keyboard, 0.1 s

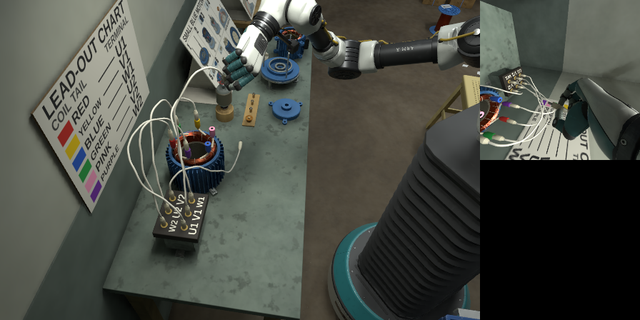R -42 535 680, -80 57 -17, 15 -8 -99, 1, tips 18 34 106, 19 56 108, 7 45 63, -10 43 56, -22 42 51. Base. Camera 911, 0 77 64, 100 0 0

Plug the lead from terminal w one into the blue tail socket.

> a13 f2 s1 k1 j3 x1 index 0 -1 -1
